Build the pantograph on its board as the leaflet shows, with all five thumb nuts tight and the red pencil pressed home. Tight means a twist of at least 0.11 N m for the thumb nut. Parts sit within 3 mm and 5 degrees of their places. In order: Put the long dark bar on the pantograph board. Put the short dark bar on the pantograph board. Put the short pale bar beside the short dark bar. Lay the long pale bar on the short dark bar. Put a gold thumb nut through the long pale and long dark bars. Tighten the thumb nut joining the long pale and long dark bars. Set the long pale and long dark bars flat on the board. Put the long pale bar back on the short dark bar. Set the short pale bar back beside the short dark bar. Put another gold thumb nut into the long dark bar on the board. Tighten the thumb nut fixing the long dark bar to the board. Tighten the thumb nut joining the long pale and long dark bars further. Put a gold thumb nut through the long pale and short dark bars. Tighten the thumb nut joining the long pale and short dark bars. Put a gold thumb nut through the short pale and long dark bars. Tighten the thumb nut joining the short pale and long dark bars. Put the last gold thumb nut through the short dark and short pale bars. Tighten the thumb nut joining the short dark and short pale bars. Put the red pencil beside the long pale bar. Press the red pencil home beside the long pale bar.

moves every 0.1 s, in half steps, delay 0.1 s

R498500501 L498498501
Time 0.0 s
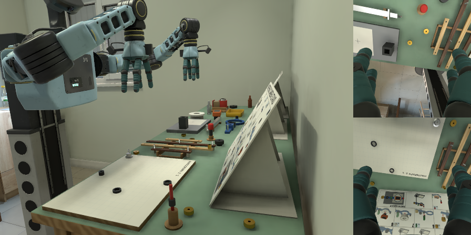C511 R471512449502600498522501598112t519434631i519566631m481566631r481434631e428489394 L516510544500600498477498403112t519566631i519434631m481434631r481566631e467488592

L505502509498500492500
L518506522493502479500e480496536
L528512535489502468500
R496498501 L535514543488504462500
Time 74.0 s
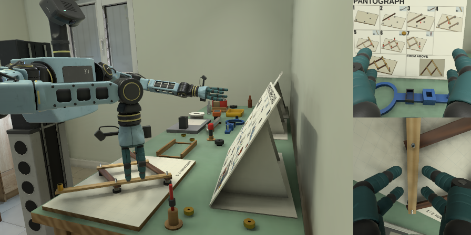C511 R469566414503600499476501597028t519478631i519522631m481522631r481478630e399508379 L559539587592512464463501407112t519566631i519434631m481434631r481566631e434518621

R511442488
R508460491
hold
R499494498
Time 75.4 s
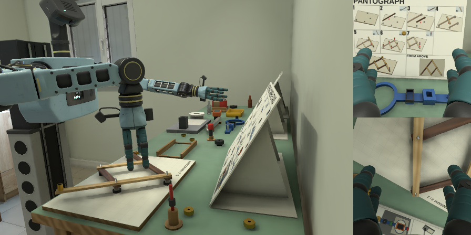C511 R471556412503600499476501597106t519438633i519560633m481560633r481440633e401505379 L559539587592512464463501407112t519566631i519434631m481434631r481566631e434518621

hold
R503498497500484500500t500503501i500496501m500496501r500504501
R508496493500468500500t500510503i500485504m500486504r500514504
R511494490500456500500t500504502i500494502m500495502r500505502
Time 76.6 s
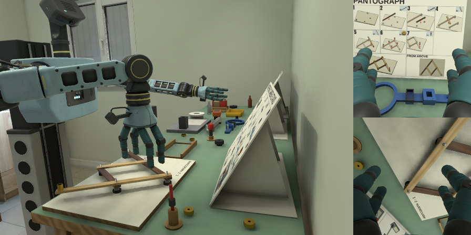C511 R476554408502600501426501567081t519450633i519547633m481547633r481453633e404504380 L559539587592512464463501407112t519566631i519434631m481434631r481566631e434518621

R513496489500454500500t500507499i500491499m500491499r500509499
R513496487500454500500t500503500i500496500m500496500r500504500
R513498487500454500500t500513500i500481499m500481499r500519499
R513496487499454498500t500498500i500505499m500505499r500495499
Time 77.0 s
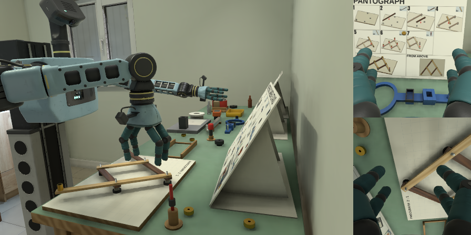C511 R478554406502600502412501548074t519453632i519544632m481544632r481457632e406504381 L559539587592512464463501407112t519566631i519434631m481434631r481566631e434518621

R513496487499454498500t500499500i500504499m500504499r500495499
R513496487499452498500t500496499i500509499m500508499r500491499
R513496487499452498500t500498499i500502499m500502499r500499499
R513496487500452500500t500505500i500490500m500490500r500511500
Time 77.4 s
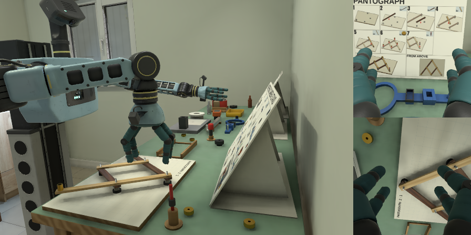C511 R480553403501600502402501518075t519454631i519545631m481545632r481455631e408504381 L559539587592512464463501407112t519566631i519434631m481434631r481566631e434518621

R513496487500454500500t500504500i500497500m500497500r500503500
R513496489500454500500t500510499i500488499m500488499r500512499
R513496489499454498500t500503500i500500499m500500499r500499500
R513494489499454498500t500506500i500492499m500492499r500508499
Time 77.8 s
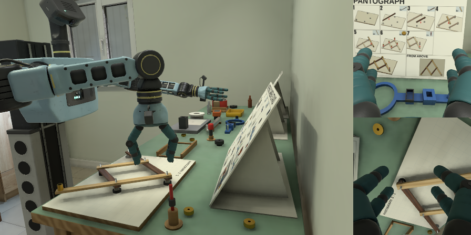C511 R482553402500600503400501494064t519459631i519539631m481539631r481461631e410504382 L559539587592512464463501407112t519566631i519434631m481434631r481566631e434518621

R513494487499454498500t500501500i500502500m500502500r500498500
R513494487500454500500
R513494487500454500500i500502500m500502500r500498500
R513496487500454500500
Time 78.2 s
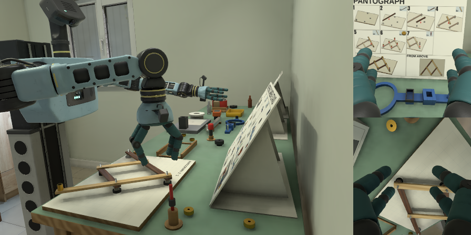C511 R485552399500600503407501464059t519462631i519537631m481537631r481463631e411504383 L559539587592512464463501407112t519566631i519434631m481434631r481566631e434518621

R511496488499454498500t500501500i500498500m500498500r500502500
R511498490499454498500t500505500i500493500m500493500r500507500
R511500490500454500500t500501500i500499500m500499500r500501500
R513502489500454500500t500501500
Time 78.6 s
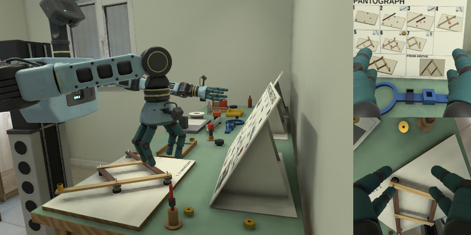C511 R487551397499600503420501440053t519465631i519534631m481534631r481466631e413504384 L559539587592512464463501407112t519566631i519434631m481434631r481566631e434518621

R513502487500454500500i500501500m500501500r500499500
R513500487499454498500t500501500e512492504
R513500487499456498500i500499500m500499500r500501500
R513500487499456498500t500505500i500493500m500493500r500507500
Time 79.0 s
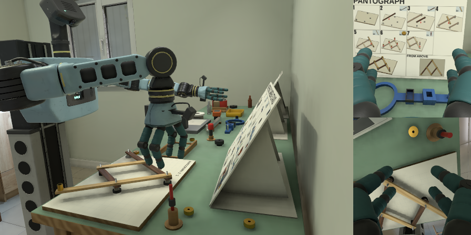C511 R490552395498600503439501421054t519465631i519535631m481535631r481465631e415504385 L559539587592512464463501407112t519566631i519434631m481434631r481566631e434518621

R511500488500456500500t500501500i500499500m500499500r500501500
R511500488500454500500t500506500i500491499m500491499r500509499
R511500488500454500500t500501500i500501500m500501500r500499500
R511502488500454500500m500501500
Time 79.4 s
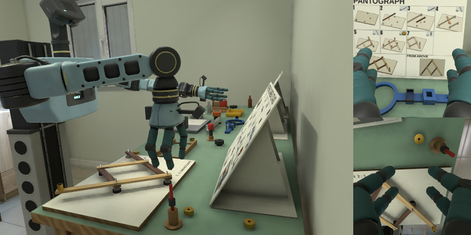C511 R493552392498600502462501408044t519469631i519529631m481529631r481471631e417503386 L559539587592512464463501407112t519566631i519434631m481434631r481566631e434518621

R511500488500454500500i500502500m500502500r500498500
R511500488499454498500i500501500m500501500r500499500
R513498487499454498500t500501500i500499500m500499500r500501500
R513500487499456498500t500505499i500493499m500493499r500507499
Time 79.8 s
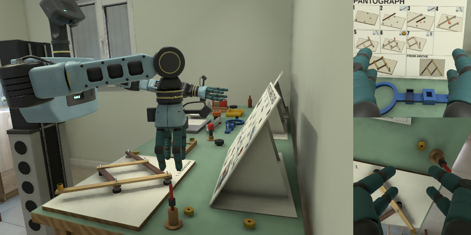C511 R495552390497600502488501401046t519469631i519531631m481531631r481469631e419503387 L559539587592512464463501407112t519566631i519434631m481434631r481566631e434518621

R513500487500456500500t500501500i500500501m500500501r500501500
R511500488500456500500t500506500i500491499m500491499r500509499
R511500488500454500500t500500501i500499500m500499500r500501500
R511500488500454500500i500501500m500501500r500498500
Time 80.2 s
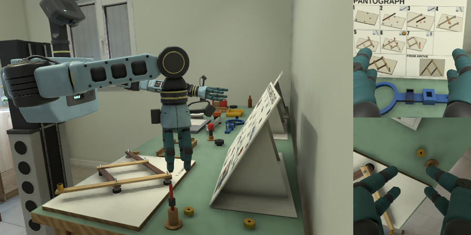C511 R498552388497600501514502401036t519473631i519526631m481526631r481475630e422503389 L559539587592512464463501407112t519566631i519434631m481434631r481566631e434518621

R511500488500456500500r500496501
R506500494499470498500t500499500
R503500497499484498500
hold
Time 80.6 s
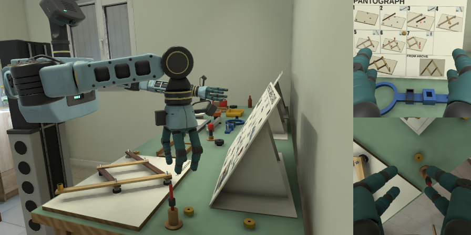C511 R500552386497600500537502407040t519472631i519528631m481528631r481471631e424503391 L559539587592512464463501407112t519566631i519434631m481434631r481566631e434518621

hold
hold
R501500496500486500500t500501500i500499500m500499500r500502500
R506500492500470500500
R509500489500458500500t500505499i500493499m500494499r500507498
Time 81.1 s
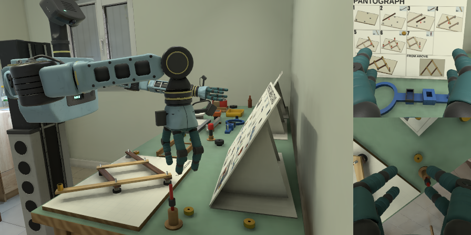C511 R500553386497600500539501408040t519472631i519528631m481528631r481471631e424503391 L559539587592512464463501407112t519566631i519434631m481434631r481566631e434518621

R511500488500454500500t500501500i500499500m500500501r500501500
R511500488500454500500t500505499i500493499m500493499r500508499
R511498488500458500500t500499500i500501500m500501500r500499500
R506498492500470500500m500501500r500498500
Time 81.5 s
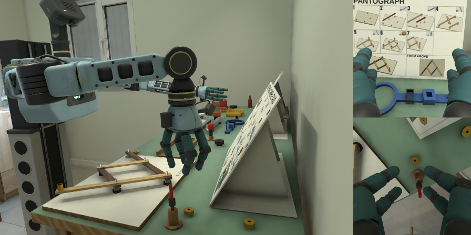C511 R503553384497600500561502421033t519475631i519524630m481525631r481476631e427502393 L559539587592512464463501407112t519566631i519434631m481434631r481566631e434518621

Ri500503501
hold
hold
hold
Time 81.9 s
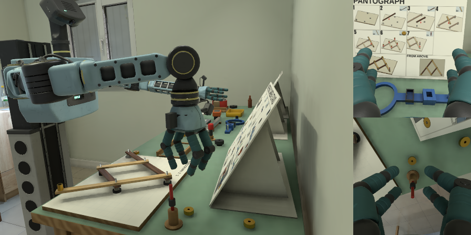C511 R504553383497600499571502429036t519474631i519526631m481526631r481474631e428502394 L559539587592512464463501407112t519566631i519434631m481434631r481566631e434518621

R505520503499514498500t500502500i500496499m500497500r500503500
R513538506499526498500t500507498i500488496m500488497r500511497
R518554511499536498500t500504499i500493498m500493499r500506499
R518558511499538498500t500512497i500481494m500481494r500518494
R511562507499528498500t500498502i500505502m500505502r500495502
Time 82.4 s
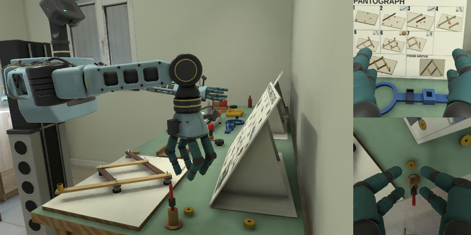C511 R506558384497600499562501422024t519479630i519518629m481518629r481481629e430504396 L559539587592512464463501407112t519566631i519434631m481434631r481566631e434518621

R503566503
R498570501
R498566501r500495501
R497546499t500499500
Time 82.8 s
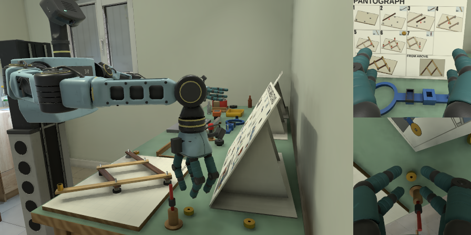C511 R507569385497600499552501415028t519477631i519521630m481521631r481478631e431509398 L559539587592512464463501407112t519566631i519434631m481434631r481566631e434518621

R497524499
hold
hold
hold
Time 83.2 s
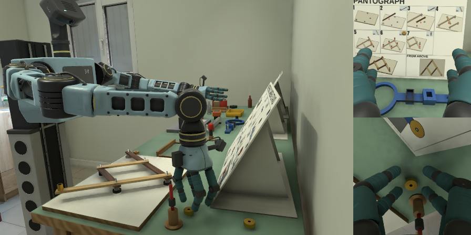C511 R507575385498600499552501415030t519477631i519523631m481523631r481476631e432511398 L559539587592512464463501407112t519566631i519434631m481434631r481566631e434518621

R496504501
R497510503
R497514503
R497516503
